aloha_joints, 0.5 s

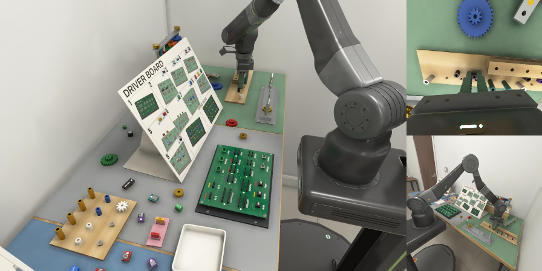R joints 47 58 72 0 51 -57, 415 -468 822, 0 1 -100, 18 -98 0, 11. Torso joints 460. Camera 305 602 1372, 20 -76 -62, -97 -26 1
[0.812, 1.004, 1.254, 0.007, 0.884, -0.994, 0.10, 0.460]

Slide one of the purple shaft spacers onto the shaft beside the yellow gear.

[0.812, 0.867, 1.271, 0.006, 1.002, -0.962, 0.00, 0.460]
